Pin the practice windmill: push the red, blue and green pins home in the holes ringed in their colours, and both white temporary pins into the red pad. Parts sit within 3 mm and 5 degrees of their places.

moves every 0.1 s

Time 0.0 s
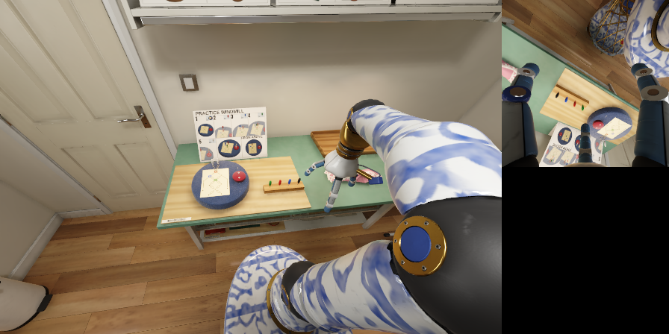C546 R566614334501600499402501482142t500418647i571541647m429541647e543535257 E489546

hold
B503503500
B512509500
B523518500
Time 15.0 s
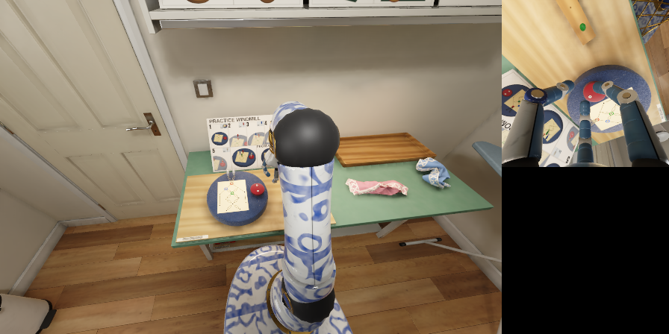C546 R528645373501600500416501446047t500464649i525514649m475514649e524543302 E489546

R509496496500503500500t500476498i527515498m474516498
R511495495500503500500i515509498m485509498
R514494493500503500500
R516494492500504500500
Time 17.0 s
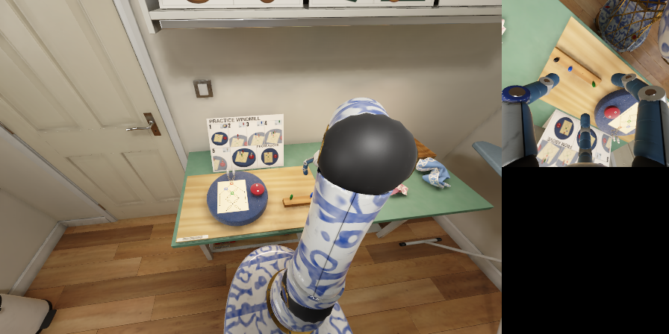C546 R569631356501600500402501478088t500448647i545526647m455526647e536537287 E489546

R512495494500503500500
R510496495499503500500
R507497497
R505498498500501500500
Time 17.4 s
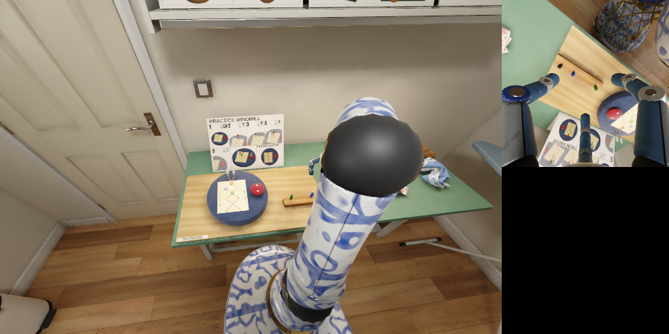C546 R573629354501600499402501482088t500448647i545526647m455526647e537537287 E489546

hold
R501499499
hold
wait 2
E492502
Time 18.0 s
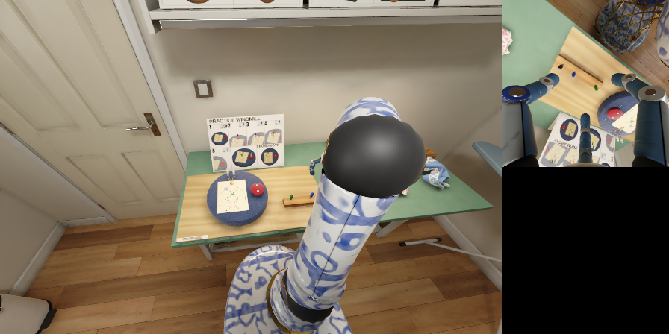C546 R573629353501600500402501482088t500448647i545526647m455526647e537537286 E489546

E472506
E443512
E411518
E382524
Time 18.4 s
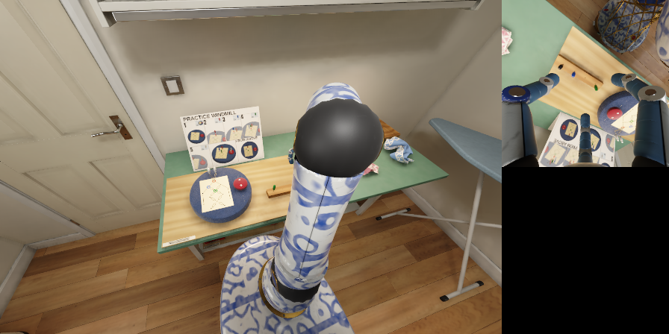C549 R547628365501600500407501463088t500448647i545526647m455526647e526536292 E478549

E360529
E346532
E343532
E351531
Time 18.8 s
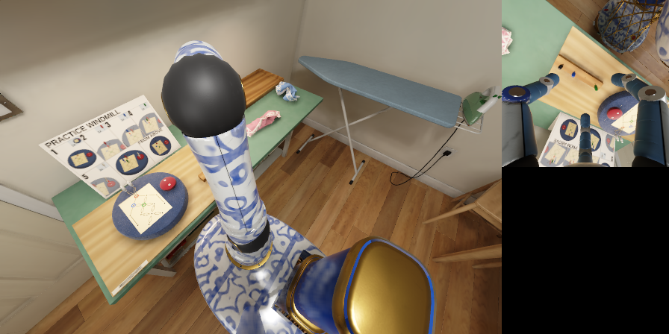C556 R459625366501600500447501415088t500448647i545526647m455526647e484533295 E441556

E368527
E392522
E424516
E457509
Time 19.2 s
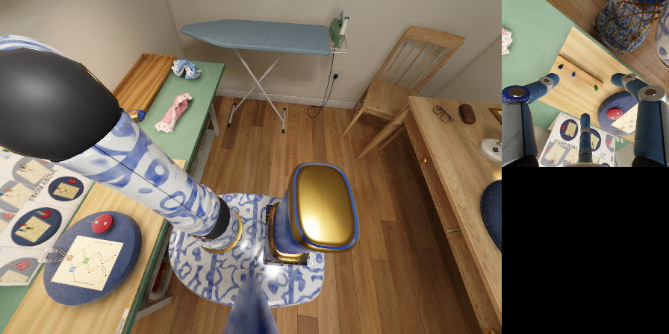C562 R399623329501600501495501400088t500448647i545526647m455526647e456532279 E412562

hold
hold
hold
hold
hold
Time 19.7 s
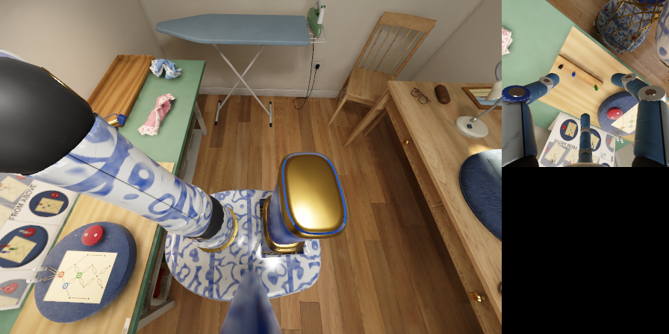C563 R393623322501600501502501400088t500448647i545526647m455526647e453531276 E408563

hold
R501500502t500496500i504502500m497502500
R502500503500498500500t500490500i509505500m492505500
R503500506500496500500t500486500i513508500m487507500
R505501509501495500500t500484500i515509500m485509500
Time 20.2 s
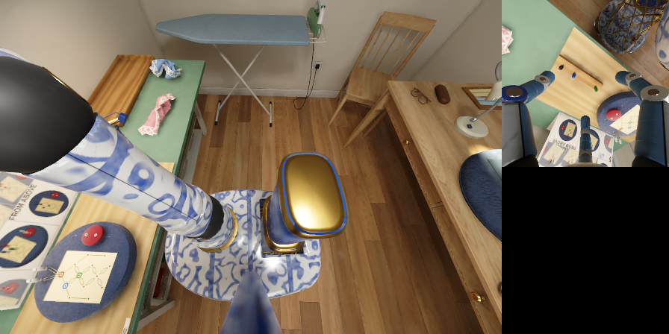C563 R393623323501600501505501400107t500438647i553531647m447530647e453531276 E408563

R507501512501493500500t500483500i515509500m485509500
R508500514500491500500t500486499i513507499m487508499
R510499517500490500500
R511499518500489500500t500496500
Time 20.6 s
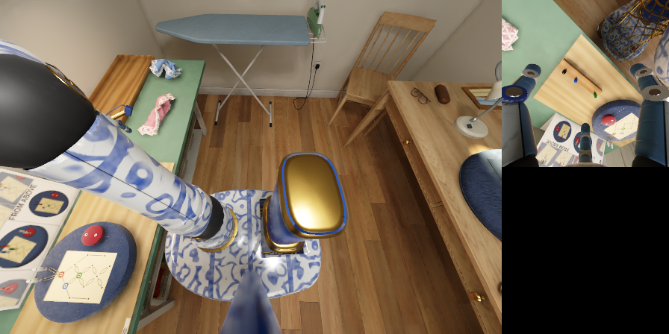C563 R397624329500600501518501402142t500420647i570540647m430541646e453532277 E408563

R513499521500488500500t500498500m499500500
R514500523500486500500
R514500524500485500500
R514500524501486500500
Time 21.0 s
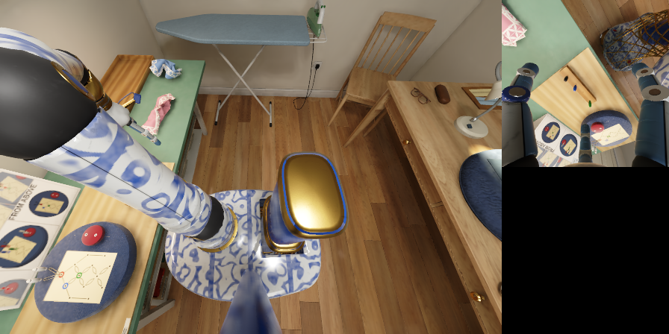C563 R403623339500600501537500407142t500418646i571541646m429541646e451532280 E408563

R512500519501489500500e503501511
R510500513500492499500e512500516
R508499511500493500500e518499519
R508500511500493500500e520500520
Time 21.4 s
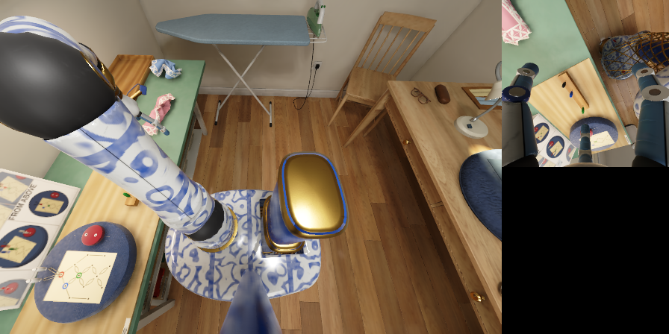C563 R408623345500600501550500414142t500418646i571541646m429541646e455532287 E408563

R508500511501494500500e520501520
R508500512500493500500e522502522
R508499513500492501500e523504524
R508499513500492501500e525506525
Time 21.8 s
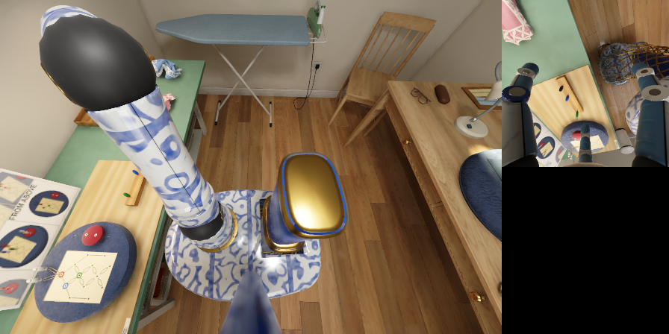C563 R411624351501600501560501420142t500418646i571541646m429541646e464533296 E408563

R509499514500491500500e526509527
R512500520500487500500e533516537
R514500526500484500500e542525548
R517499529499483501500e547537554
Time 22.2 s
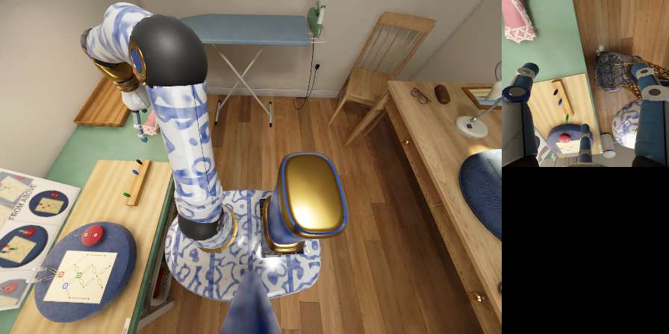C563 R417623359501600501574501432142t500418646i571541646m429541646e479540312 E408563

R517499529500483501500e547549556
R516500527500484500500e542563557
R514501525500484499500e532581560
R511502522500485499500e514600559
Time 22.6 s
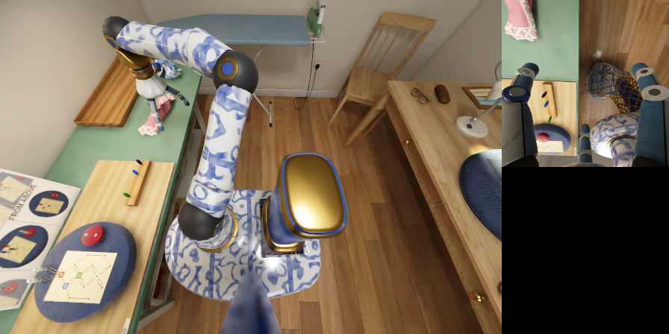C563 R424623371499600501588501452142t500418646i571541646m429541646e497567336 E408563

R509502518500489499500e493607551
R506504510500495499500e486572529
R501504502e490527510
hold
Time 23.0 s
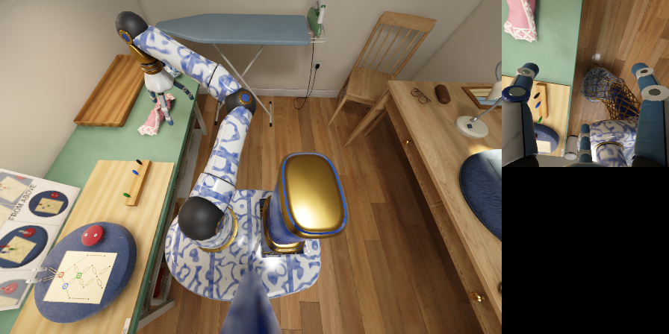C563 R428623376498600501592502461142t500418646i571541646m429541646e496597350 E408563

hold
hold
hold
R499500499
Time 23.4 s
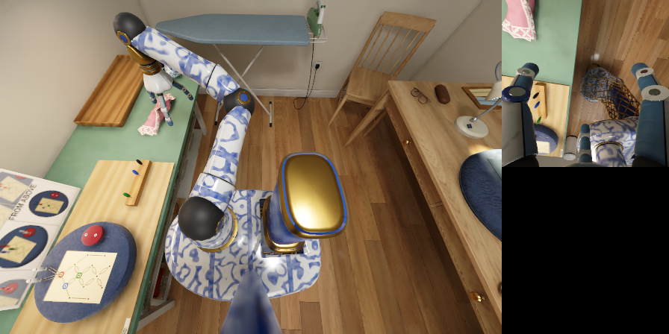C563 R427623376499600501592501461142t500418646i571541646m429541646e495597350 E408563

R499500499
hold
hold
hold
R507501503500507500500t500506500i495497500m506497500e509494496
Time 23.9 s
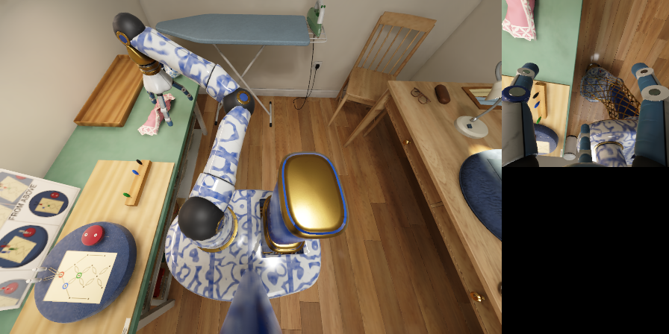C563 R427623376499600501592501461142t500418646i571541646m429541646e495597350 E408563

R514503506500514500500t500511500i490495500m511494500e517488492
R518504507500516500500t500512500i490494500m511494500e519486490
R517505507500516500500t500510500i490495500m511494500e519486489
R517506507500516500500t500507500i490494500m511494500e517485489
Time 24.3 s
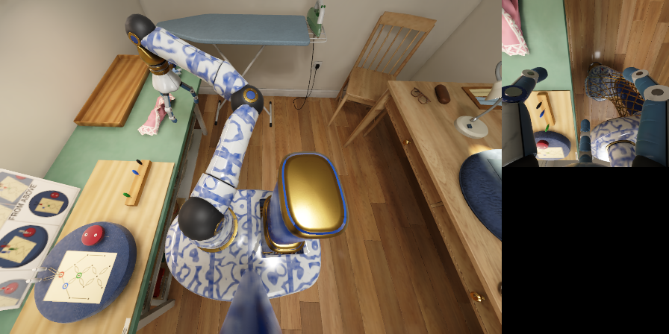C563 R434625379500600501581501442120t500431647i559534647m442534646e502591346 E408563

R517506507500516500500t500505500i490494500m511494500e515485489
R517507507500516500500t500505500i490494500m511494500e515486488
R516508507500516500500t500506500i490494500m511494500e513487489
R515510507500516501500t500508500i490494500m511494500e511493492
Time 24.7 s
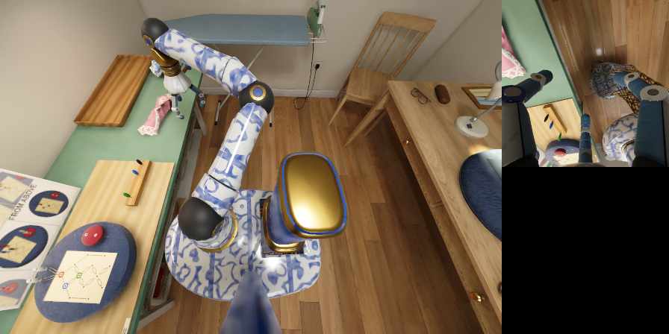C563 R441629382500600501565501424095t500439647i547527647m456526646e508585341 E408563

R514510508500516501500t500509500i490494500m510494500e511500494
R515511507500517500500t500509500i490494500m509495500e509503496
R514510507500517500500t500509500i496498500m504497500e509503496
R513510506500516500500t500509500i495498500m503498500e508503497
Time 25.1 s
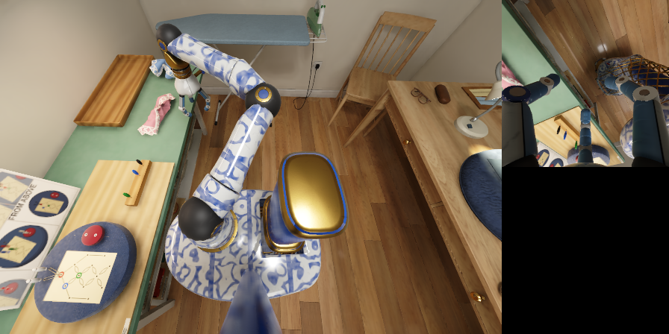C563 R447633385500600501543501410071t500450647i536520647m466520647e512585339 E408563

R512511506501515500500t500511500i497498500e507502497
R511511505501516499500t500502499i495497499m505497499e507503497
R511511504500516499500t500507498i488493497m511493497
R510512504500516500500t500504500i499500500m499500500
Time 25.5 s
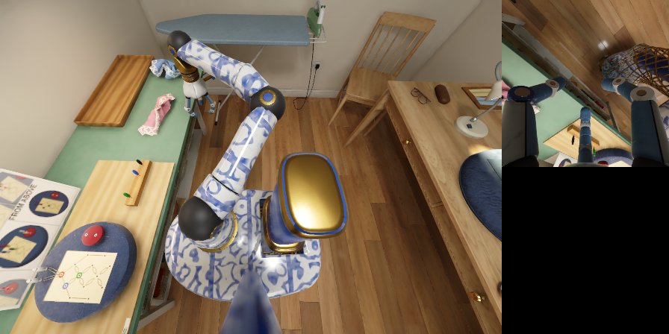C563 R452638387501600501521501402056t500459646i530517646m471516645e515587338 E408563

R509513504500516500500t500506499i496498499m503498499
R509514503500516500500t500501501i505503502m494504502
R508515504500516500500i504502501
R508516504500516500500
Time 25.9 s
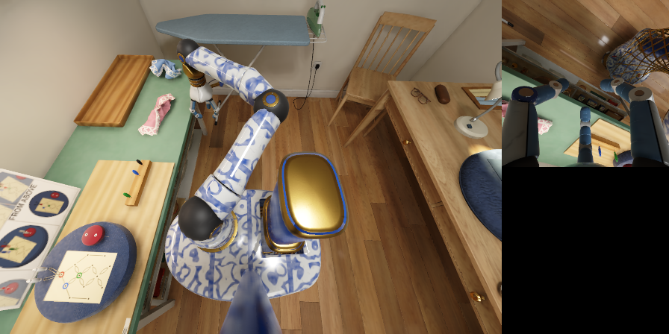C563 R455644389501600501499501400054t500463646i530517646m470517646e518588337 E408563

R508517503500516500500e506509499
R508520503500516500500
R508521504501516500500
R507521504501516500500
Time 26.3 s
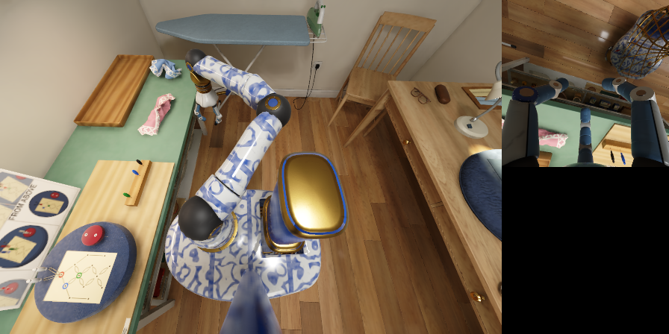C563 R459653391501600501472501404059t500462647i532519647m467519647e520591337 E408563

R507522503500516500500
R507523503500516500500
R507523502500516500500e504510500
R507523502500516500500e505514500
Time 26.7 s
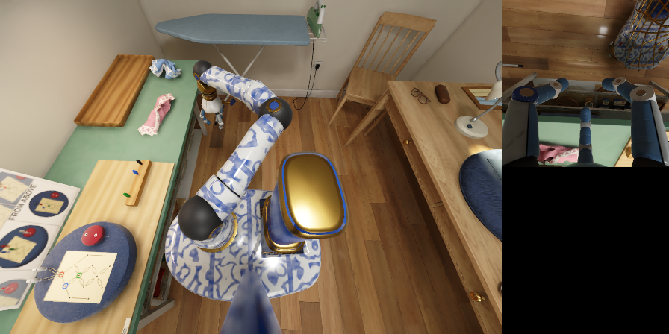C563 R462663393501600500449501414059t500462647i532519647m467519647e521595337 E408563

R506525503500516500500
R505525503501517500500
R504525502501517500500
R505525501500516500500
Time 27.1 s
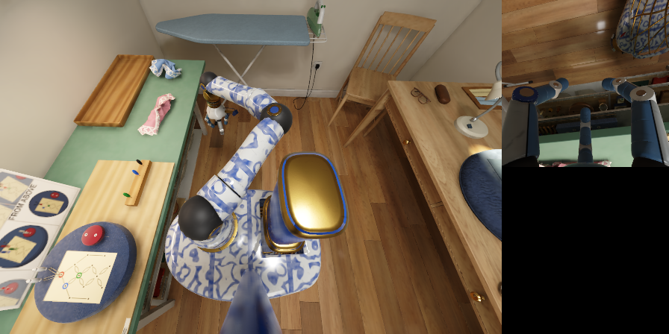C563 R464674394501600500429501429059t500462647i532519647m467519647e522600337 E408563

R504524501500516500500e502514501
R503524501500516500500
R503524501501516500500
R502524500501516500500
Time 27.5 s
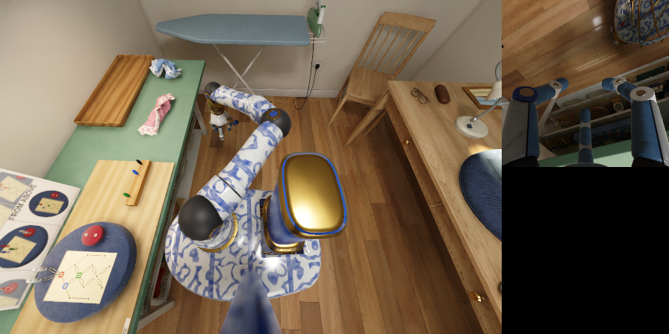C563 R466685395501600500414501449059t500462647i532519647m467519647e523605338 E408563

R502524500500516500500
R502525499500516500500e499515502
R502525499500516500500e500515501
R502525499500516500500e500515501
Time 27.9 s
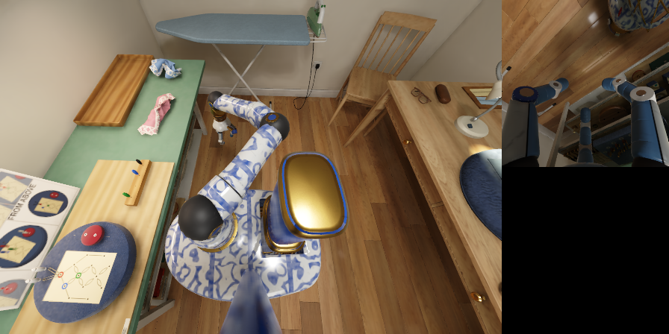C563 R467696395501600499404501471059t500462647i532519647m467519647e522611338 E408563

R502526498500516500500e500514500
R501527498501516500500
R502527498501516500500
R501527497500516500500e499516500
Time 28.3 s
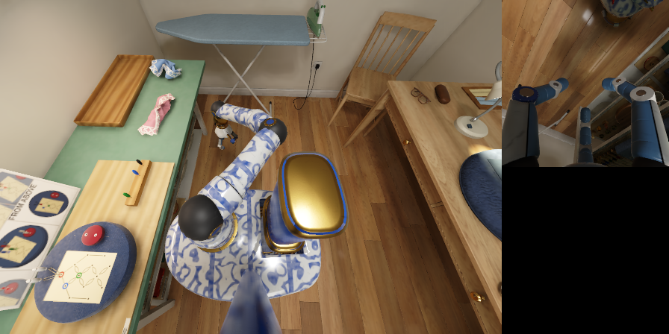C563 R468708394501600499400501495059t500462647i532519647m467519647e522617339 E408563

R501528497500516500500e498518500
R500526496500516500500e498518499
R501526496500516499500
R501526496501516500500
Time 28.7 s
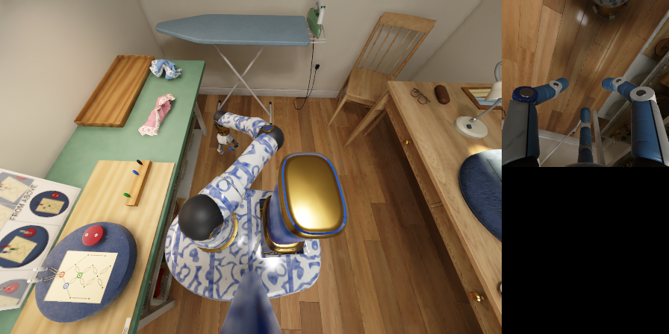C563 R468721393501600498402501520059t500462647i532519647m467519647e520625339 E408563

R500525496501516500500
R501524495500516500500e499515498
R501524495500516500500e499517497
R501523495500516500500e498517497
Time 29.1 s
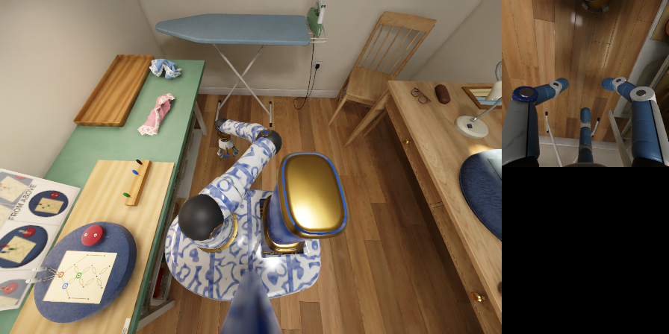C563 R469731391501600498410501543059t500462647i532519647m467519647e520631338 E408563

R501523495501516500500
R500523495501516500500e496509500
R500522494500515500500e494504503
R500513496500509500500e496502502
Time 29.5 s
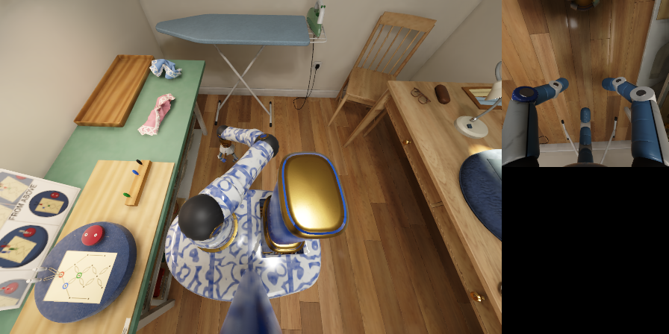C563 R469741389500600498423501563059t500462647i532519647m467519647e517636338 E408563

Re499499501
hold
hold
hold
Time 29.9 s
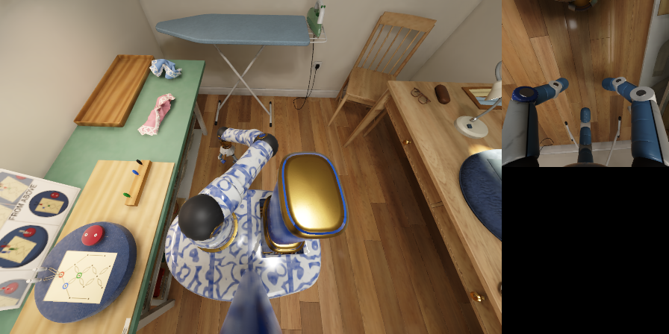C563 R470742388500600499424501565059t500462647i532519647m467519647e517635338 E408563

hold
R500500501
hold
R500499501
hold
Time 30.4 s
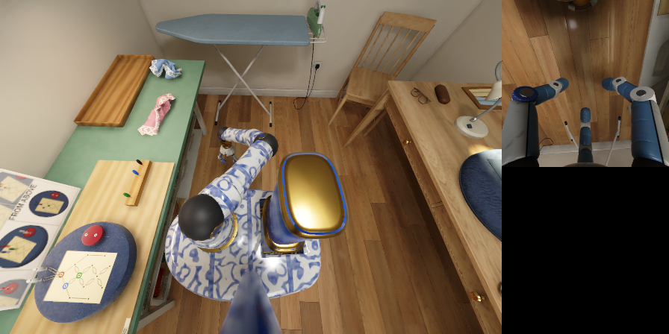C563 R470742389500600499424501565059t500462647i532519647m467519647e517635339 E408563

hold
hold
R500510496500507500500
R500521493500514500500
R500524492500516500500e493506502
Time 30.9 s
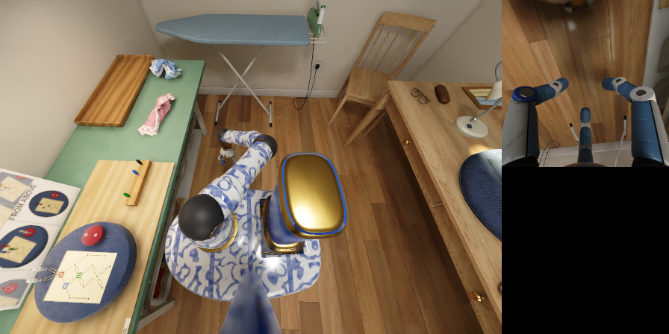C563 R470746387500600499431501573059t500462647i532518647m467519647e516638338 E408563

R500524490500516500500e491501505
R501523490500517500500e492502504
R500522489500517500500
R500521488500516500500e495508500
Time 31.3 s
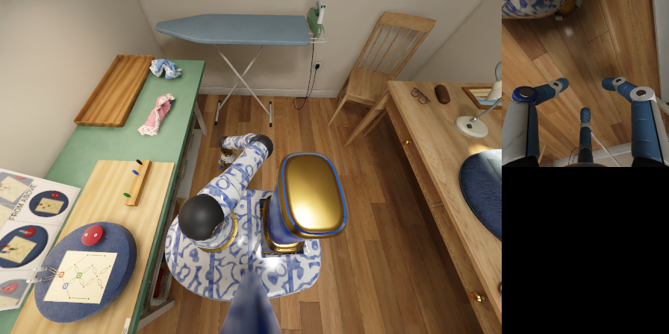C563 R470757383500600498452501587059t500463647i532518647m467519647e513640340 E408563

R499521488500516500500e493505502
R500520488500516500500e494507501
R501518487500516500500e495506500
R501517486500516500500e494505501
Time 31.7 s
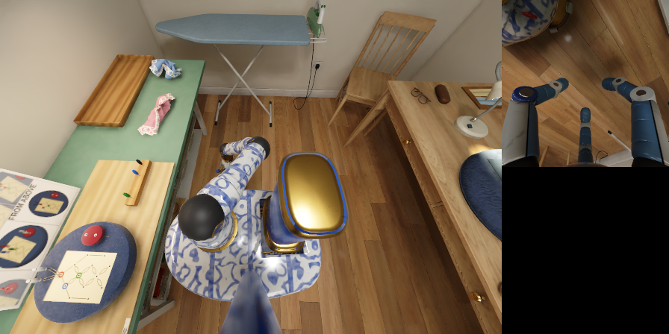C563 R470765377499600498474502597059t500463647i532518647m467519647e510643340 E408563

R501517487501516500500e496505500
R500515487501516500500e496505500
R500513487500516500500e494503502
R500513487500516500500e495504501
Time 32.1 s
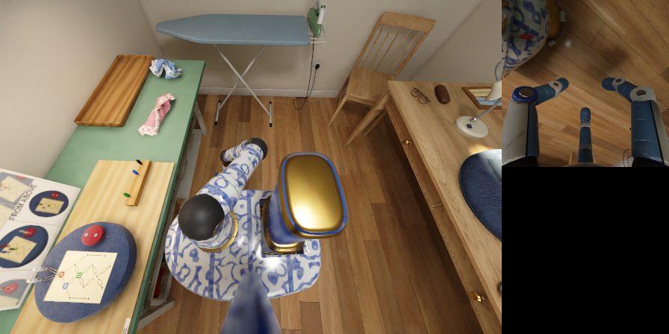C563 R471772371499600499499501600059t500463647i532519647m467519647e508645340 E408563

R500512488500516500500e496504500
R501511487500516500500e495502501
R501510485500516500500
R500510484500516500500
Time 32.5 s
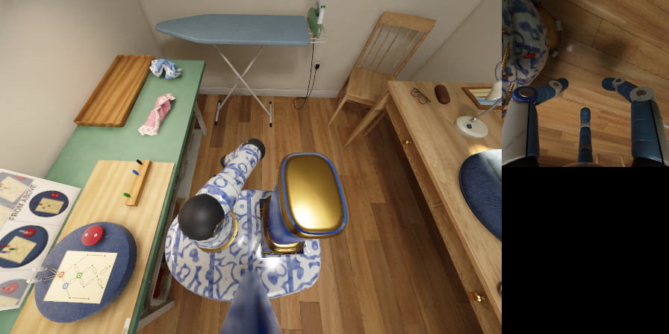C563 R471778365499600499523501597059t500463647i532519647m467519647e506646340 E408563

R500510485500516500500e499506498
R500510485500516500500e497504500
R500509484500516500500e500505498
R501508483500516500500e501505497
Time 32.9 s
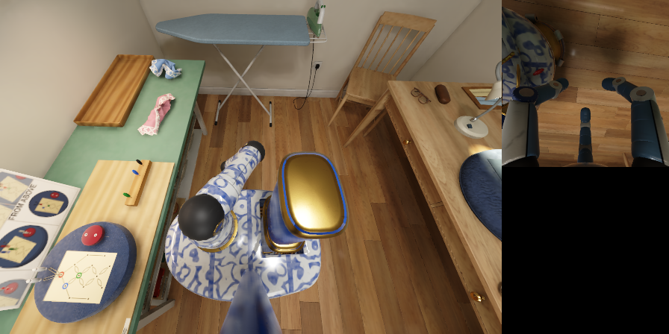C563 R471782358499600500546501589059t500463647i532519647m467519647e506649339 E408563

R501508483500516500500e500505497
R500508482500516500500e503507494
R500508482500516500500e504508494
R501506481500516500500e504506495
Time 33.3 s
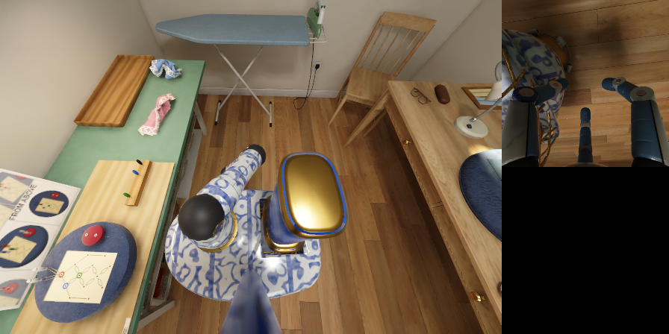C563 R471786350499600500566501575059t500463647i532519647m467519647e507652337 E408563

R501505481500516500500
R501505481500517500500
R500505481500517500500
R501504481500516500500
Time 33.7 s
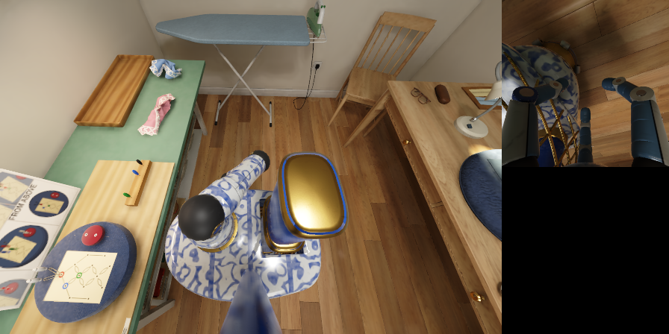C563 R471788342499600500583501556059t500463647i532519647m467519647e512656332 E408563

R501503482500515500500
R500501489500509500500
hold
hold
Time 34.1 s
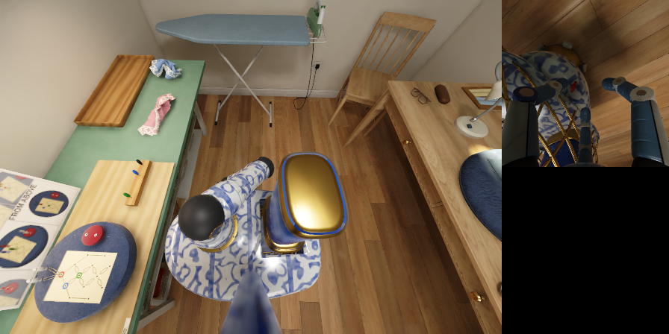C563 R471788337499600500590501544059t500463647i532519647m467519647e516659327 E408563

hold
Rt500498501i502501501m498501501
Rt500488503i511507503m489506503
Rt500474504i521512503m476514503
Rt500463499i531518499m468518499
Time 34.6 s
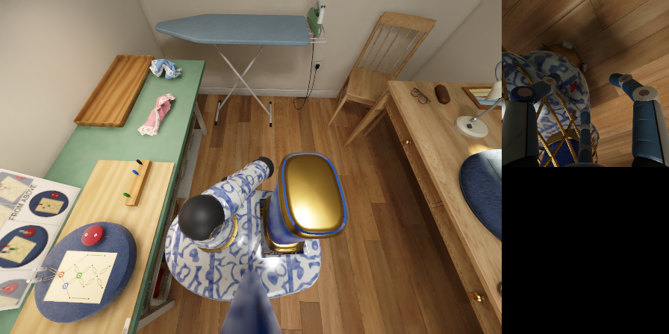C563 R471788337499600500590501544097t500443651i548528650m450529651e515659327 E408563

Rt500471497i528516497
Rm484509496
Rt500493498
Rt500495499
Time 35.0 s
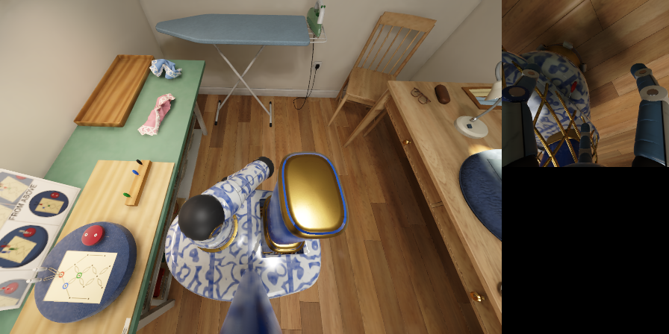C563 R471788337499600500590501544142t500419647i570541647m430541647e515659327 E408563

hold
Rt500499500
Rt500508500i496497500m505497500
R500500499t500514500i491495500m510495500
Ri491495500m510494500
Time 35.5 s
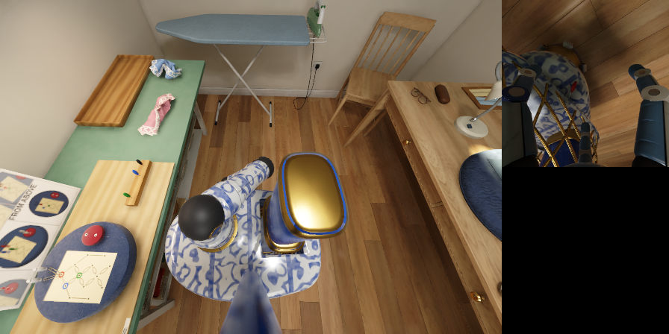C563 R471788337499600500590501544135t500425647i566538647m435538647e516659327 E408563

R500500498t500509499i491495499m509495499
R501500497t500506500i491495500m509495500
R501500497500499500500t500505500i491495500m510494500
R501500498t500505500i490494500m510494500
